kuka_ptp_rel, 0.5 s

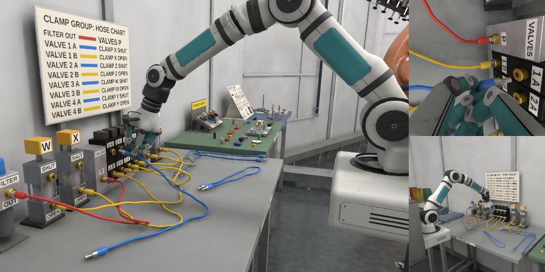R joints -1 35 87 10 37 49, 749 45 130, 36 12 -93, 56 -82 11, 14, tips 0 -10 148, -20 6 93, 15 22 146, -6 6 147, 12 4 125. Torso joints 670. Base. Camera 159 806 393, 40 -89 -22, -91 -41 1

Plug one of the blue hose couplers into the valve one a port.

PTP_REL {A1 -0.63, A2 4.57, A3 -8.71, A4 -3.84, A5 10.06, A6 7.03}
GRIP(0.0)
